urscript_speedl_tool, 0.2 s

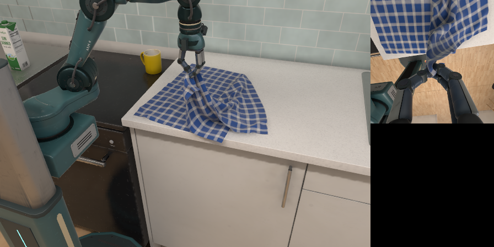R 2 441 871, 1 100 0, 89 -1 -45, 0, tips 0 -6 121, 10 -1 121, -10 1 123. Camera 699, -2 58 81, 100 4 0

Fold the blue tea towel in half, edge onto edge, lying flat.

speedl(in_tool([0.004, -0.134, 0.123, 0.00, 0.00, -0.14]), a=5)
rq_move(255)
set_thumb([0.000, 0.000, 0.000])
set_index([0.000, 0.000, 0.000])
set_middle([0.000, 0.000, 0.000])
